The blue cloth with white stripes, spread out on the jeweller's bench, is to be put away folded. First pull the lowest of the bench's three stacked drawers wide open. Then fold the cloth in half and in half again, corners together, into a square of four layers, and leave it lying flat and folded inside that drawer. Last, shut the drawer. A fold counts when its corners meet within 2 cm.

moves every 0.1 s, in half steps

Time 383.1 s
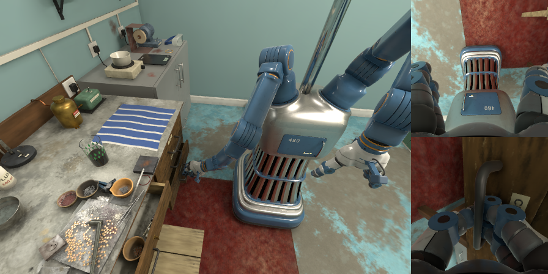C544 R480720411417555512446416508000t500492613i516503616m484503616e541620381 L602609328500600500401500514115t500572616i515429617m485429617e639514381

R575500487t500517485e521480476
R584500486
R587500486500500497500
R587500486499500494500
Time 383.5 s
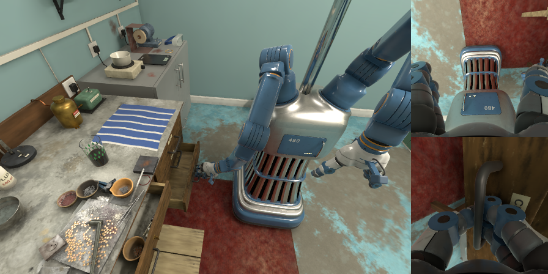C544 R497720409418555512445417508000t500492613i515503616m484503616e547619377 L602609328500600500401500514115t500572616i515429617m485429617e639515381

R585500484499500494500
R587500486499500494500
R588500484499500494500m501489492
R586500483499502494500m501490493
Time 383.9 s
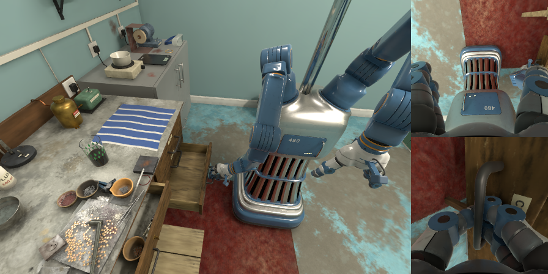C544 R518720406420559512441419508000t500492613i515503616m484503616e556617373 L602609328500600500401500514115t500572616i515429617m485429617e639515381

R585500484499500494500
R582500485500500493500
R575500484500500493500
R563500487499500494500
